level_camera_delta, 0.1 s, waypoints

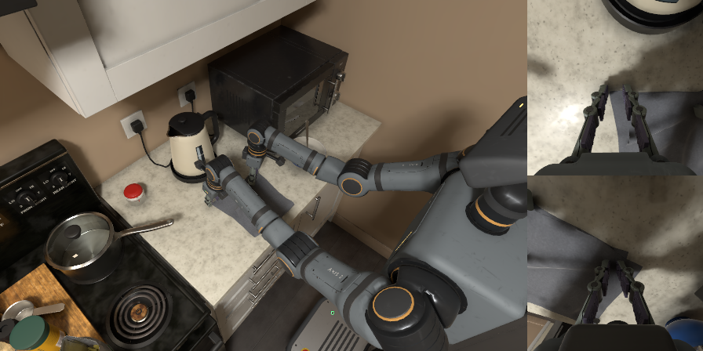R -3 886 707, -7 100 -2, 31 4 95, 18. L -141 884 607, -19 96 20, 69 -1 72, 26. Camera 1816, 3 78 63, 100 -4 0

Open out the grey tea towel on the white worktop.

R515502514502502499501 L499504499499500498500
